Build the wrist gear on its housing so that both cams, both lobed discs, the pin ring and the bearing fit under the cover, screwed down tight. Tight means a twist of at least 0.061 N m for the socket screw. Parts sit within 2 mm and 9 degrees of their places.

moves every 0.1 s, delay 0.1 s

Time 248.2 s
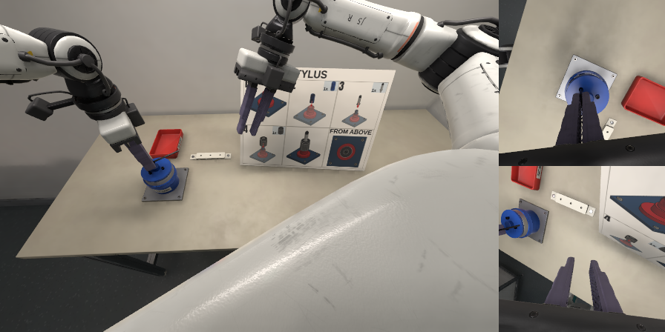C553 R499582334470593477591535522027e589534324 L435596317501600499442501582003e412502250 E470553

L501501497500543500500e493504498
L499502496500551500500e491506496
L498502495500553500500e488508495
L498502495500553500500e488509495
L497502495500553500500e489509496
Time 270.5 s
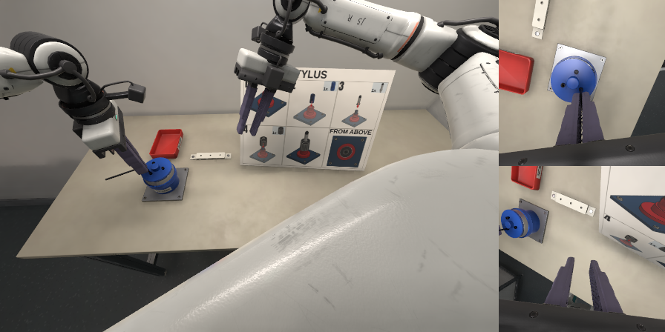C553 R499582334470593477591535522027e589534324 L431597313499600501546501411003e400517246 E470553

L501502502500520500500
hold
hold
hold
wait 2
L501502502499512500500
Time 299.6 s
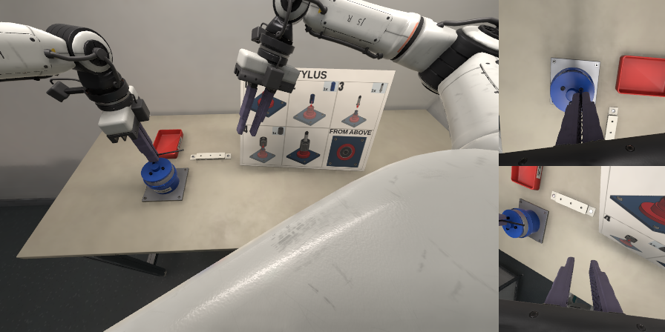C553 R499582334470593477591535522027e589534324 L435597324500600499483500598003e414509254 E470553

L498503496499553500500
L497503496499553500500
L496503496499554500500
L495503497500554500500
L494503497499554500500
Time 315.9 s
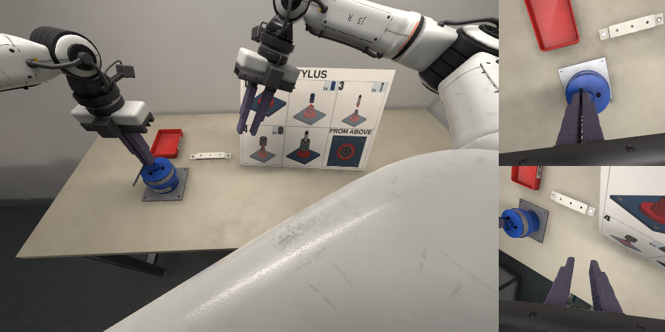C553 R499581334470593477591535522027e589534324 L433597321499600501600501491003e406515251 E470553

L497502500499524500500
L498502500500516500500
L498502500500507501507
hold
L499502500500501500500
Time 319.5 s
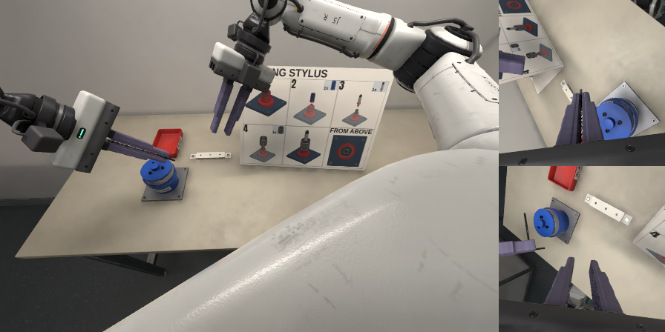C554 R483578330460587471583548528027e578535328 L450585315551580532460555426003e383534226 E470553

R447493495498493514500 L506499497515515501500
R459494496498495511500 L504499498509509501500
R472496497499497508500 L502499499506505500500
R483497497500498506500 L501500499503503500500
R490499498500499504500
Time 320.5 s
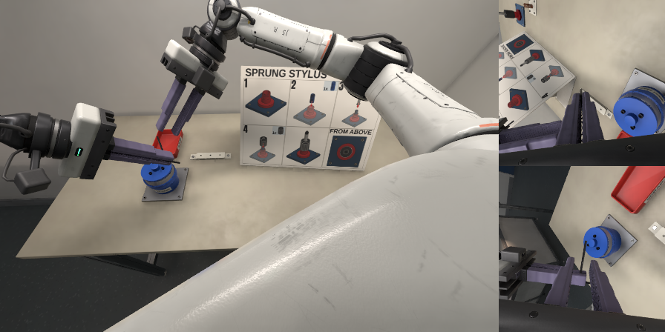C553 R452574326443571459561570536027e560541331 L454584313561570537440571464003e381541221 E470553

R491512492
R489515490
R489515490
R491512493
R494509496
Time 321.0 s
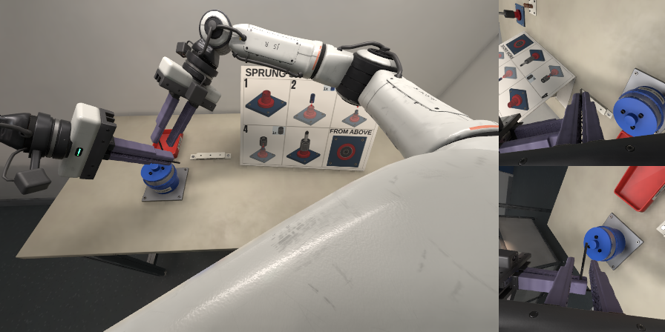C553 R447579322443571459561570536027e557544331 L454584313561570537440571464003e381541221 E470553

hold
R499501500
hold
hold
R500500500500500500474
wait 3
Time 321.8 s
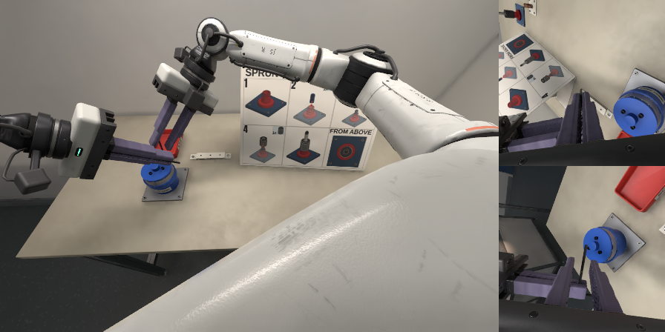C553 R446582321443571459561570536027e556545331 L454584313561570537440571464003e381541221 E470553

hold
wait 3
L501500500500500500527
hold
hold
hold
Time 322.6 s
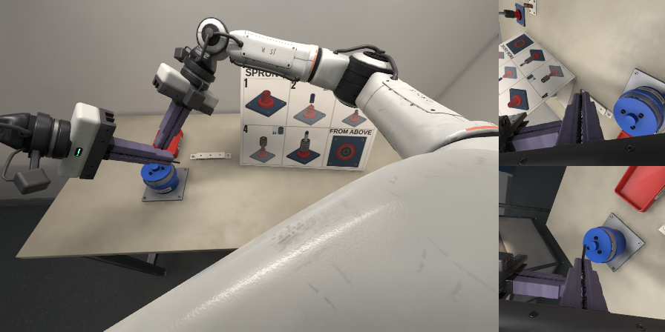C553 R446582321443571459561570536004e556545331 L454584313561570537440571464009e381541221 E470553

hold
hold
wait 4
L497497499
L491490496
L484481491
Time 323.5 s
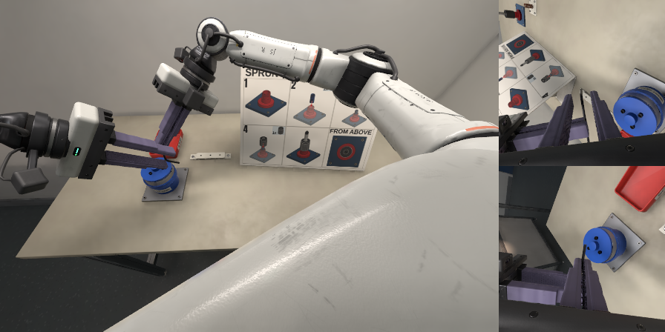C554 R446582321443571459561570536004e556545331 L453583313561570537440571464030e381541221 E470553

L478472485
R505499500500501499500 L476471484
R513497499499502498500 L480477486
R526494500498504496500 L487485491
R540492500497506493500e534487498 L492491495
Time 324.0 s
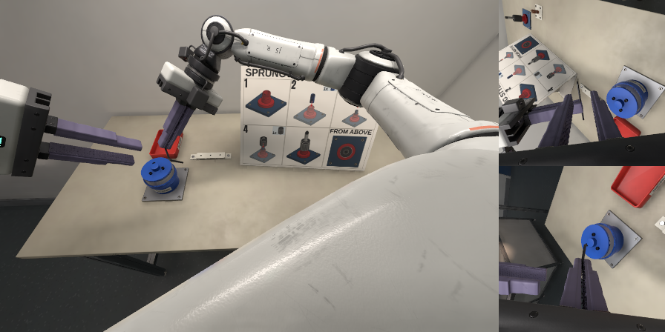C553 R448581321443572459563569535004e559544331 L443571306561570537440571464030e378537212 E470553

R551490500496508491500 L495495498
R558489500496509490500
R562489500496510489500
R565487500496511489500
R567488502496511489500
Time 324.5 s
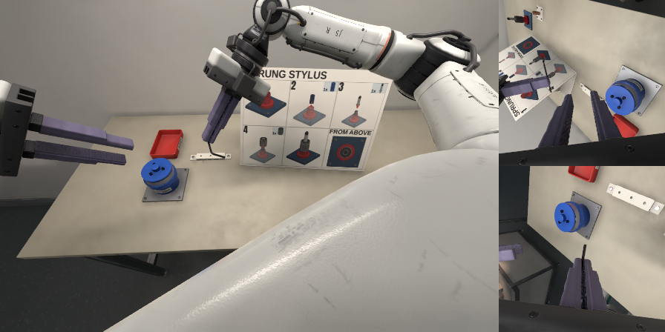C554 R480576322450579465579558517004e582538327 L440569305561570537440571464030e377536210 E470553

R568491504496511488500
R568495506496512488500
R566498508496513489500
R566499510497513489500
R566501511497513489500
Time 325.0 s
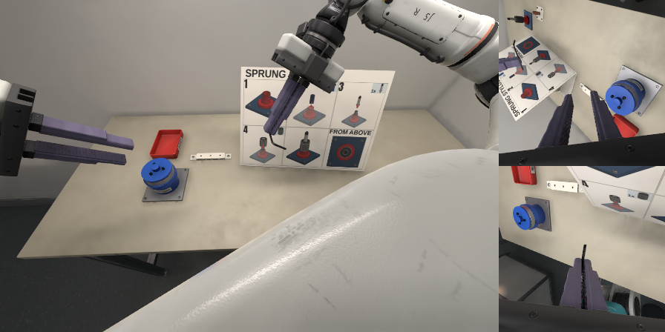C553 R516572325458586471591542493004e607535312 L440569305561570537440571464030e377536210 E470553

R566501512497514489500
R567501513498514489500
R566500514499514489500
R566500513499515489500e516502475
R566500513499515490500e513503477
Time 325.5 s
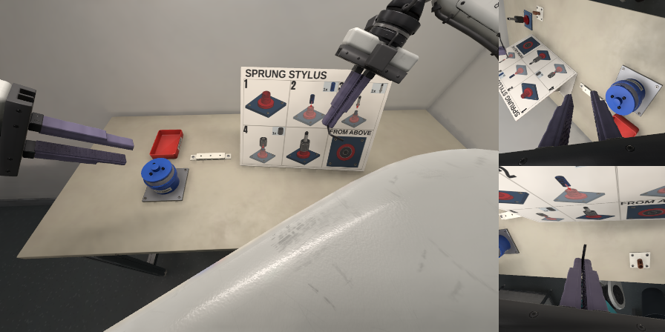C553 R549572331467591477592525469004e622534296 L440569305561570537440571464030e377536210 E470553

R567500513499515490500e511502480 Le500497501
R567503514500515490500e510501482
R566508514500515491500e508501483
R564515515500515491500e506501485
R562524518501515491500
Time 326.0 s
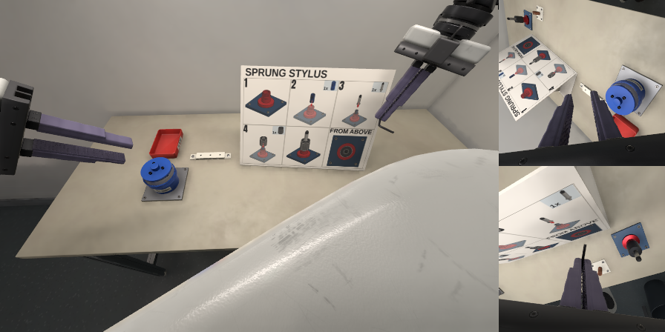C553 R588574339477596484580509441004e628534284 L440568305561570537440571464030e377535210 E470553

R558533520501514492500
R552540521502513492500
R549544522502513492500
R548544522503513493500
R547545521503513494500
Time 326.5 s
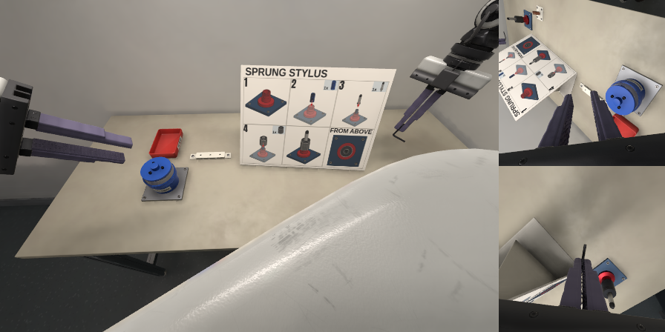C553 R617594350487599490563501422004e629533281 L440568305561570537440571464030e377535210 E470553

R547546519503512494500
R540544515502510494500
R526539509502506496500
R513531504502503497500
R506522501
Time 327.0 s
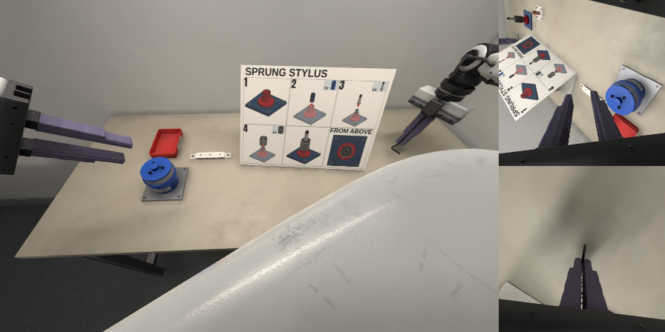C554 R635615357493600495548499413004e626534288 L440568305561570537440571464030e377535210 E470553

R503515500
R501510501
R500506500
hold
hold
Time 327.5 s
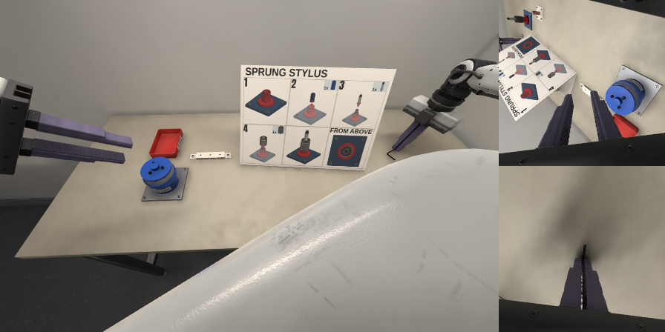C554 R637623358495600496548499412004e625535289 L440568305561570537440571464030e377535210 E470553

hold
R500500500500500500527
hold
hold
hold
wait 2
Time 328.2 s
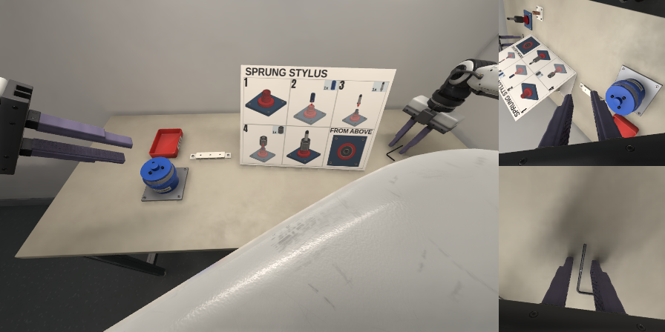C553 R637623358495600496548499412031e626535289 L440568305561570537440571464030e377535210 E470553

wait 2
R500499500
R500499499
R499495499
R499487500
R500476501
R500464501
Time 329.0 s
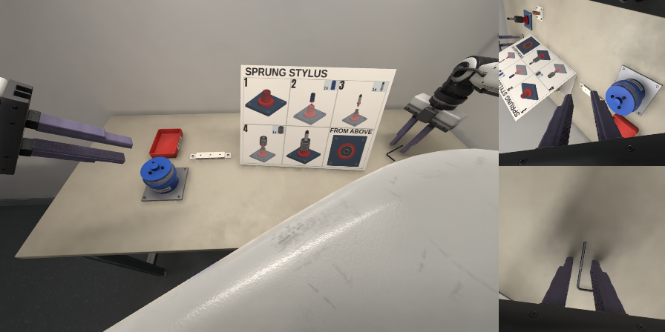C553 R637620357495600496548499412031e626534288 L440568305561570537440571464030e377535210 E470553

R499455501
R498451501
R499457500
R501469500
R501481499
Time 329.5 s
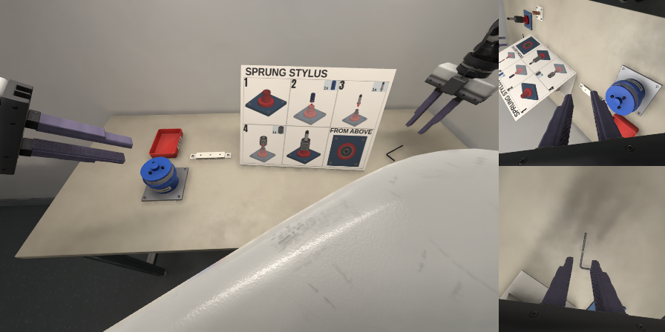C553 R637597358495600497548500412031e627532286 L440568305561570537440571464030e377535210 E470553

R500488499
R500493500
hold
hold
R500500500
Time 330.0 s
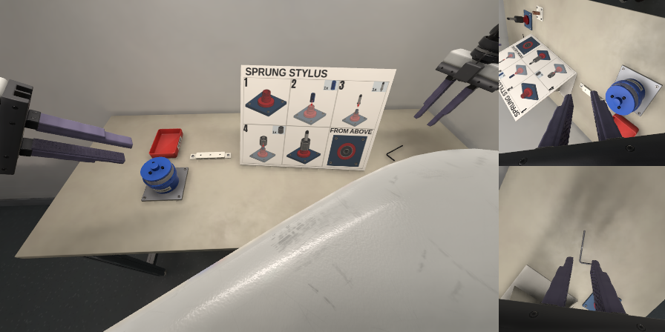C553 R637590358495600496548499412031e627532287 L440568305561570537440571464030e377535210 E470553

hold
hold
hold
hold
hold
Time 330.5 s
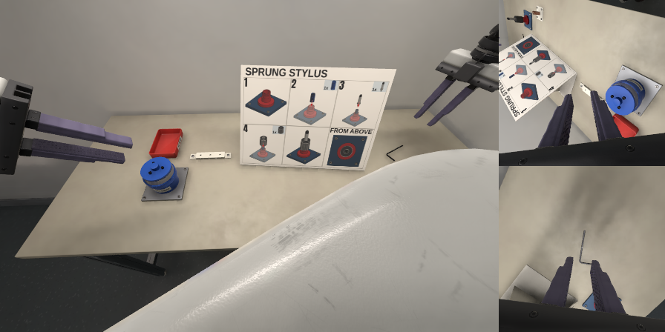C553 R637590358495600496548499412031e627532287 L440568305561570537440571464030e377535210 E470553

hold
hold
hold
hold
hold
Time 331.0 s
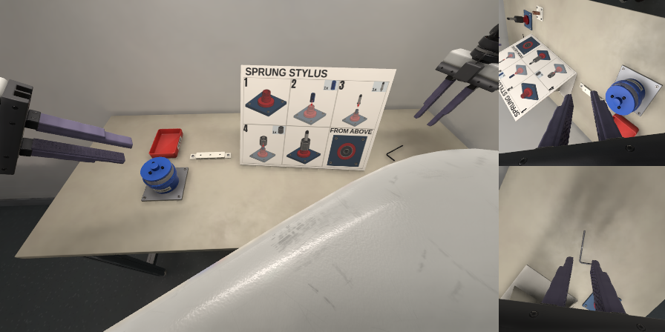C553 R637590358495600496548499412031e627532287 L440568305561570537440571464030e377535210 E470553

done
